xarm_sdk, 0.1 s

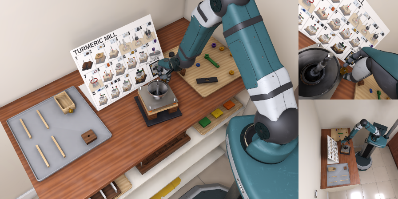R 281 -476 109, 0 0 -100, 40 -92 0, 6, tips 7 32 124, 23 62 126, 6 44 69. Base. Camera 430 361 1029, -6 -62 -78, -99 11 -1
arm.set_servo_cartesian([280.8, -475.8, 109.5, -180.0, 0.1, 23.3])
arm.set_gripper_position(54)
arm.move_thumb(6.6, 31.9, 124.2)
arm.move_index(22.8, 62.0, 126.0)
arm.move_middle(6.4, 44.1, 68.7)
base.move(0.0, 0.0, 0.0)

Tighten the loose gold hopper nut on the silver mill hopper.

arm.set_servo_cartesian([280.6, -475.8, 108.8, -180.0, 0.2, 23.2])
arm.set_gripper_position(80)
arm.move_thumb(6.6, 28.0, 124.2)
arm.move_index(23.8, 64.9, 126.0)
arm.move_middle(6.4, 43.8, 68.1)
